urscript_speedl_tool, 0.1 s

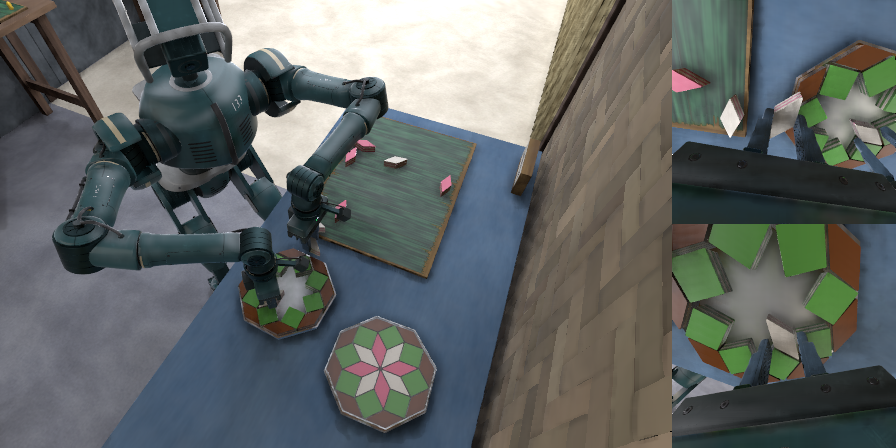R -156 860 433, 0 100 0, 30 0 -95, 34. L -64 825 565, 0 100 0, -46 0 -89, 28. Base. Camera 902, 0 80 60, 100 0 0

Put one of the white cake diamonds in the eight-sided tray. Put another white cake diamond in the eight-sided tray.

speedl(in_tool([0.000, 0.000, 0.000, 0.00, 0.00, 0.00]), a=5) # right
rq_move(160) # right
speedl(in_tool([0.000, 0.000, 0.000, 0.00, 0.00, 0.00]), a=5) # left
rq_move(204) # left
set_base([0.000, 0.000, 0.00])
